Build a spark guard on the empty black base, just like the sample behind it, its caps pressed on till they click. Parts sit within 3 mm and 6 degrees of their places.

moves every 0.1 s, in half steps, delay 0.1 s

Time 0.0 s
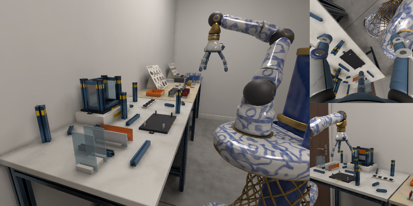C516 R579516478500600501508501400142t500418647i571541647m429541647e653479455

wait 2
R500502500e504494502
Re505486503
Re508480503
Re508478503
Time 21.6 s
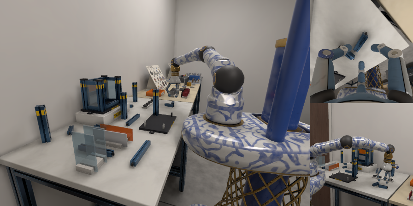C516 R538573552498599488598500482054t500465647i530518647m470518647e576497488

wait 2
R499516501
R497536503
R499546501
R500546500
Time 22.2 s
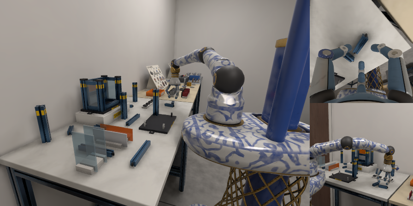C516 R538577552498599488598500482054t500465647i530518647m470518647e576499489

R500538500
R500528500
R500514500
R500504500
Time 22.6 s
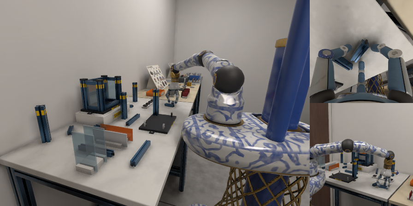C516 R538585552498599488598500482054t500465647i530518647m470518647e576503490

hold
hold
Rt500511500i491495500m509495500
Rt500513500m509494500
Rt500514500i491495500m509494500
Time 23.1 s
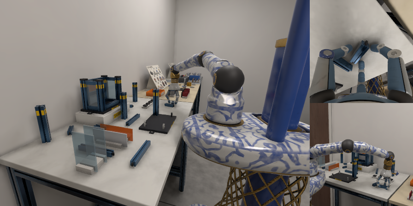C516 R538586552498599488598500482046t500470647i527516647m473516647e576504490

Rt500510500i495497500
hold
Rt500507498i497498499m503499499
Rt500510497i496496499m504498499
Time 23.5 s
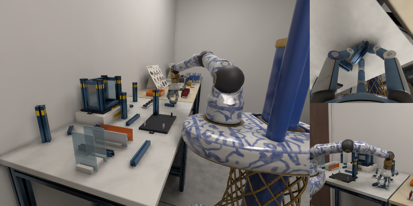C516 R538586552498599488598500482031t500480648i521513647m479513647e576504490

Rt500512495i495495498m505496497
Rt500512494i494493497m505494497
Rt500512493i494491496m505491496
Rt500512493i494489496m505489496
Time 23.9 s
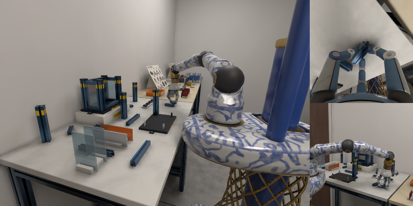C516 R538586552498599488598500482028t500483647i520514647m481514647e576504490

hold
R500494500
R500470500
R499448496501494501500
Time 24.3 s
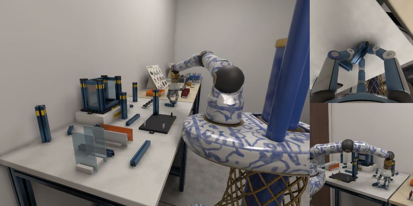C516 R538585552498599488598500482027t500482646i519512647m481513646e576503490

R495442483501476504500
R493450471501454507500
R489460461502438509500
R487466455502430509500
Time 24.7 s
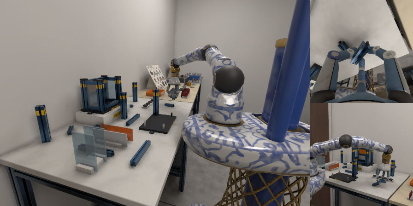C516 R536573548497599489600504507027t500482646i519512647m481512646e579495487

R487470453502426509500
R487470453504424510500
R487470453504424510500
R487470453502424509500
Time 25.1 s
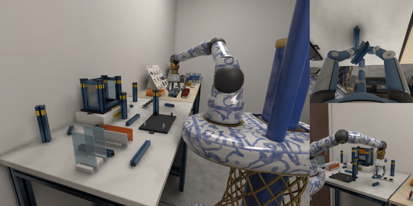C516 R533566537496600492580508560027t500482646i519512647m481512646e587487483

R484472452502426509500
R486470454502424509500
R487470453504424507500
R487472453504426507500
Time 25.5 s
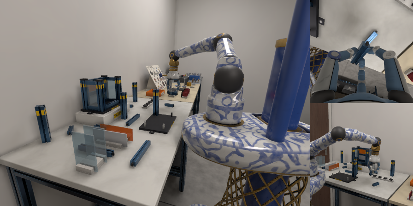C516 R530560527495600493533508594027t500482646i519512647m481512646e592482479

R487472453504426507500
R486470454504426507500
R486470454505424506500
R487472453505424506500
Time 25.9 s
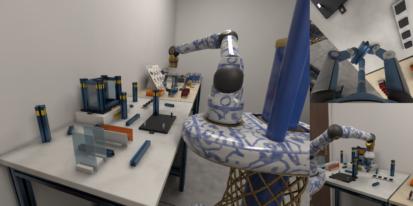C516 R527553517494600495476503597027t500481646i519512646m481512646e598479476

R487472453505426506500e520504495
R486470454505426506500e519508497
R486470454504424504500e514506498
R487470453505424503500e510506499
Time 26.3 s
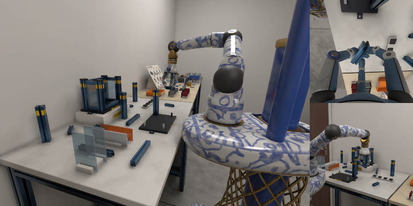C516 R524547506492600497427496568027t500481646i519512646m481512646e602478474

R486472454507426505500e508506500
R486472454507426505500e507508502
R486472454507426502500e504510504
R487472453507426502500e501512507
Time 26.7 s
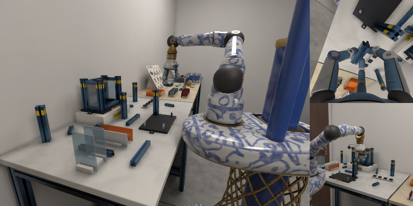C516 R521541496491600498402492516027t500481646i519512646m481512646e605480473

R487470453507424502500e501512507
R486470454507426502500e497510508
R486472454507426502500e492510509
R486474454507424502500e489512512
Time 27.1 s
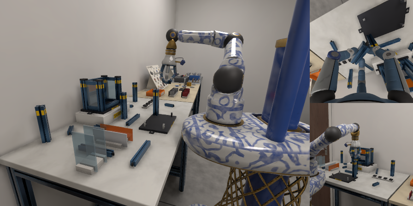C516 R518534485490600500409491459026t500481646i519512646m481512646e605482475

R487478453508424500500e486516515
R486488454508428500500e485518516
R487510458508434500500e488506508
R489530464508442500500e496498501
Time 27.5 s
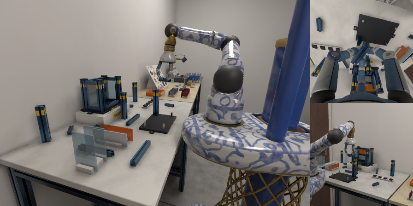C516 R515531475489599502445495416026t500481646i519512646m481512646e602485478

R494542476504462502500
R498544489500482500500
R500528497
hold
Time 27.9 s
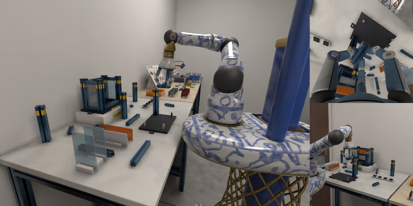C516 R514540471489599502468498405026t500481646i519512646m481512646e601487479

R500500500
R500500500
hold
hold
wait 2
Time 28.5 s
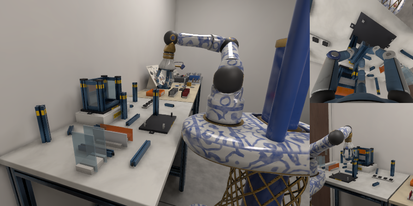C516 R514540471489599502467498405026t500481646i519512646m481512646e601487479

R504504510
R509508519503498500500
R510508520
R508508515e512492492
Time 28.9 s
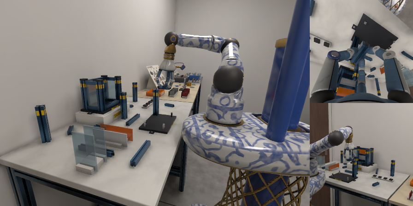C516 R515541473489599503468499405026t500481646i519512646m481512646e603488479

R504508507e506484489
R501508501e505484490
R500506500501500501500e503492495
R500506500e501500499
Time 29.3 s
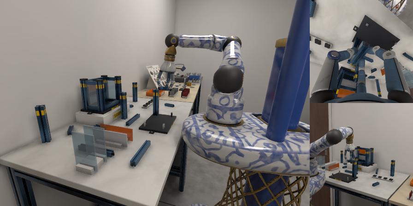C516 R516543475489599503468499405026t500481646i519512646m481512646e604486477

R500506500
R499504499
R500504497
R500504497
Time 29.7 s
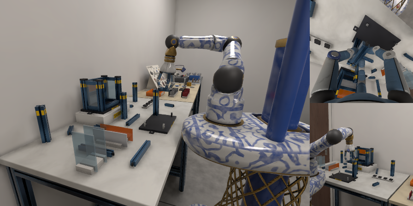C516 R516544475488599503468500405026t500481646i519512646m481512646e604486477

R500502500
R500502503
hold
hold
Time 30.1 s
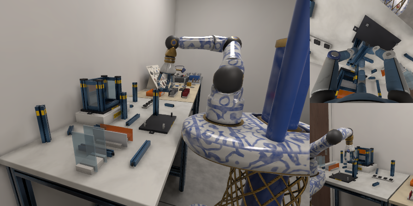C516 R516545475488599503468499405026t500481646i519512646m481512646e604486477

hold
R500522500
R500544500
R500556500
R500560500e496494498
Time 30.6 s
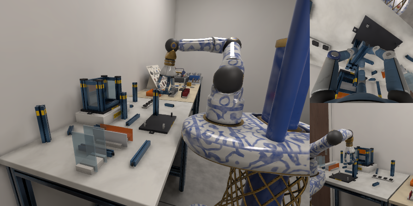C516 R516550475488599503468499405026t500481646i519512646m481512646e604488478

R500562500e492494500
R500562500
R500562500
R499558499e487506506
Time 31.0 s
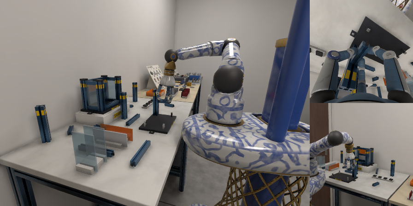C516 R516564475489599503468499405026t500481646i519512646m481512646e603489479

R500548500e483488499
R500536500e487492501
R500518500
hold
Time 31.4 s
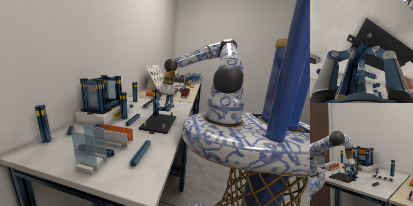C516 R515575475489599503468499405026t500481646i519512646m481512646e600489480

hold
hold
hold
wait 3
R500514500
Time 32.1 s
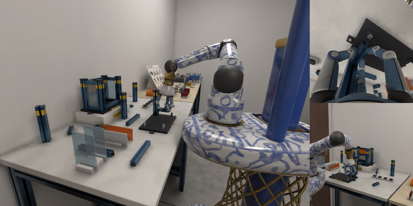C516 R515576475488599503468499405026t500481646i519512646m481512646e600489480

R500528500501500499500
R500528500
R499522499
R499514499
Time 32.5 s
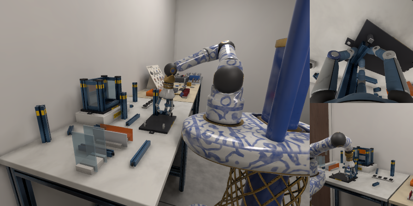C516 R515581475489599504468500405026t500481646i519512646m481512646e599491482

R497508500
R497504503
R499502501
R500502500
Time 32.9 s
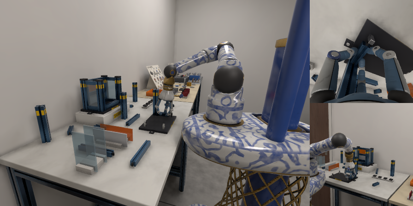C516 R515583475489599504468500405026t500481646i519512646m482512646e598492482

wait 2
Rt500501500i501500500m499499501
Rm499500500
Rt500499500
Ri501500500m499500500
Rt500499499i502500500m498500500
Rt500498500i503501500m497501500
Rt500493500i506502500m494502500
Rt500492500m492503500
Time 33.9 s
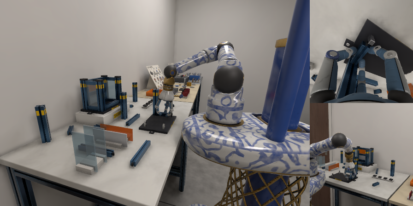C516 R515583475489599504468500405032t500478647i521514646m479514646e598492482

Rt500494500m495502501
Ri501500500m498500501
R499500499m501499500
hold
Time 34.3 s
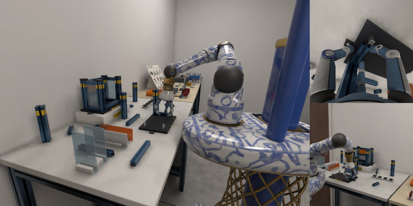C516 R515583475489599504468500405043t500471647i525515646m473516647e598492482

R500498497
R500486497m501499500
R499470499
R499456499
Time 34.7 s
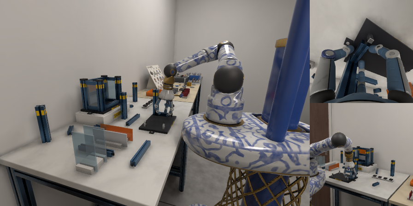C516 R515581475489599504468500405042t500471647i525515646m475515646e598491482

R500442500e514478485
R500422500e517472480
R500408500e516464475
R500402500e514464474
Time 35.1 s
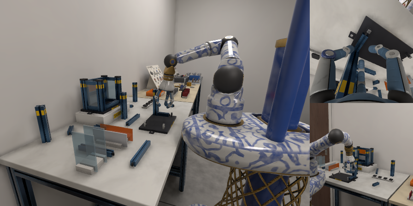C516 R515566475489599504468501405042t500471647i525515646m475514646e600485478

R499400501e511468477
R497404500e505472479
R494410500499504499500e500472482
R479428500497514500500e480468486
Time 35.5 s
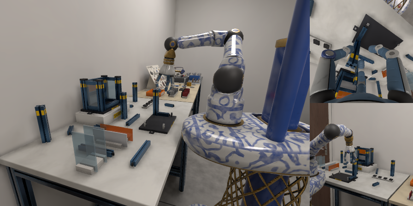C516 R515545475489599505468501405042t500471647i525515646m475514646e603478473

R460450498496528498500e457464491
R439474498495544497500e431462495
R424494496493558498500e414464497
R415506495493566498500e404470495
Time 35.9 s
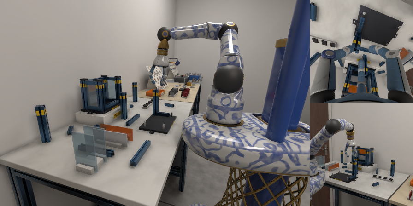C516 R504535474491600504444498417042t500471647i525515646m475514646e594470470

R408510496493570498500
R405512496496572498500
R405514496496572498500
R407514495496572498500
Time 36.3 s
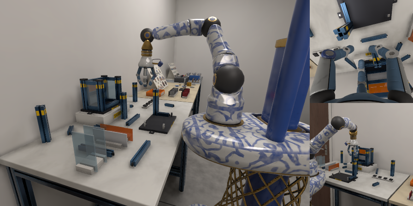C516 R484538473495600502410497457042t500471647i525515646m475514646e571465469

R407512495497572497500
R407512495499570499500
R412514495500566497500
R428512497500556497500
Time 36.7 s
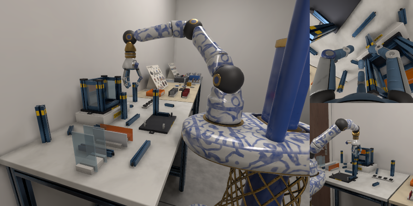C516 R464540472499600500401499510042t500471647i525515646m475514646e548468467

R446508497500540500500
R475504499501522501500
hold
R500500500
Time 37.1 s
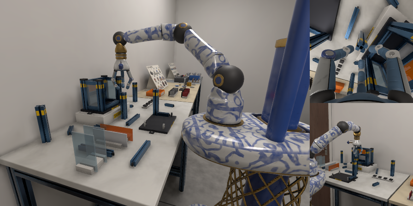C516 R455542471500600500406501535042t500471647i525515646m475514646e535473464

hold
hold
hold
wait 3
R497522497500496500500t500494500i505503500m495503500
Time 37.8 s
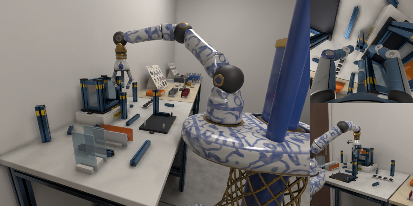C516 R455542471500600500406500535042t500471647i525515646m475514646e536472464

R496542496500494500500t500490500i509505500m491505500
R495554497500496500500
R497556497500498500500
R499548499
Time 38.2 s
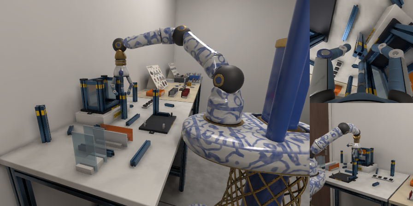C516 R454551471500600500405500532059t500462647i532519646m468519646e534475466

R500536500
R501518499
hold
hold
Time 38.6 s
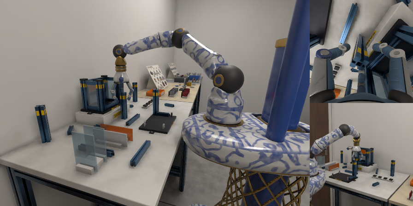C516 R454558470500600500405500532062t500461647i534520646m466519646e533478467

hold
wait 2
Rt500515500i492495501m508495501
hold
Rt500514500i492495501m509495501
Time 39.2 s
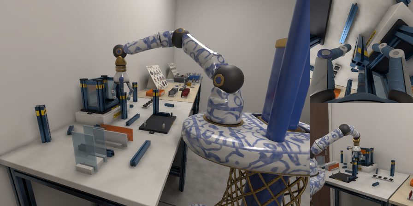C516 R454558470500600500405500532053t500468647i531518647m469518647e533478467

Ri490494500m510495500
Ri491495499m509495499
hold
Ri495497499m505497499
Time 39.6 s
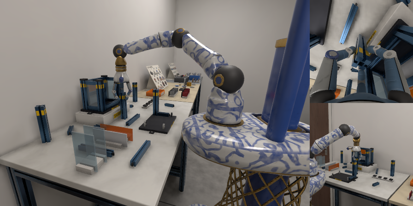C516 R454558470500600500405500532033t500477647i522512648m478512648e534478467

Rt500501499i492496498m508496498
Rt500502498i489496496m511495496
Ri487495495m513495495
Rt500504498i485496494m515495494
Rt500506498i483496493m517496493
R501494501
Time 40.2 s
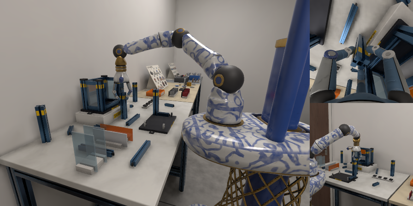C516 R454558470500600500405500532031t500476646i520510647m479510647e534478467

R501472501
R506446500500502500500
R527436497500514500500
R550436496500526500500
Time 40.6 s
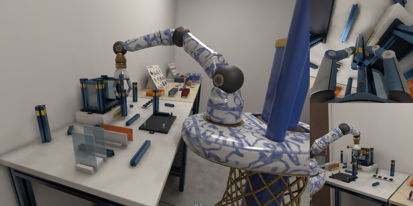C516 R454552471500600500405500532030t500477646i520511647m480511647e535476466

R570436494500534500500
R580436493499540499500
R584436492499544499500
R585436493499546499500
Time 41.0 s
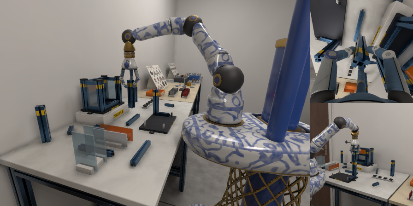C516 R468538469499600501416499554030t500477646i520511647m480511647e549463462

R587434495499548499500
R587434495499548499500
R587434495499550499500
R584438497499552499500
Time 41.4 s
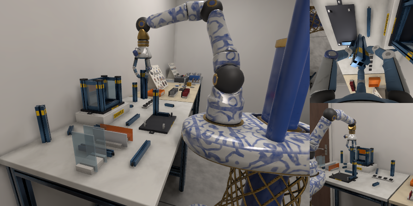C516 R487524468499600501440499580030t500477646i520511647m480511647e566449449

R572458500499546499500e529462407
R561476502499540499500e507470405
R556484503499538499500e466474372
R561504505497544497500e412488342
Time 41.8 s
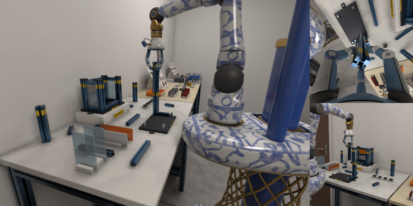C516 R503515468499600501471499596030t500477646i520511647m480511647e573440427

R568530507499552499500e409504372
R564554512500548500500
R557576516500540500500
R547588514501534499500
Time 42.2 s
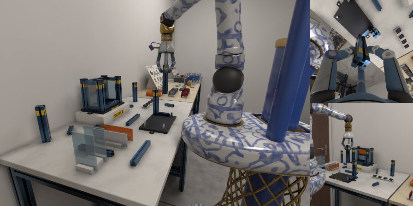C516 R516521470499600500507500600030t500477646i520511647m480511647e558439402

R541592509501530499500
R531580507501522499500
R517560507500512500500
R503536503
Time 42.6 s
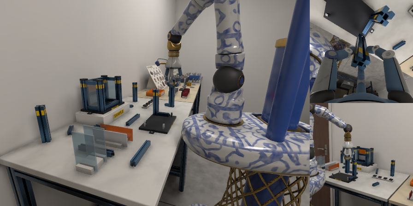C516 R526540472500600500529500596030t500477646i520511647m480511647e560439409

hold
R499500501501500501500
R501498501
hold
